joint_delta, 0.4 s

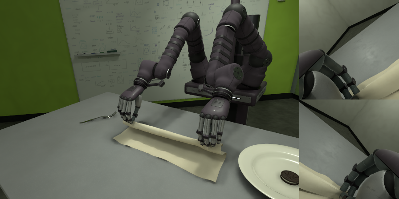R joints -34 56 -36 86 0 -3 12, 793 -121 74, 25 2 -97, 97 6 25, 0, tips 16 38 138, 21 51 141, 4 47 139, -13 44 136, -27 46 120. L joints -37 54 -45 97 -15 -10 32, 766 196 75, 25 2 -97, -97 -5 -25, 0, tips 14 -34 140, 22 -46 141, 3 -43 141, -13 -42 136, -27 -45 121. Torso joints 420. Camera 1270 405 432, -70 -62 -36, -64 76 -5

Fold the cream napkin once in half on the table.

R541562519443500481508500t501516494i499488495m500496498r500500500 L534572501455482465548500t503479492i498512494m501506497r500499500
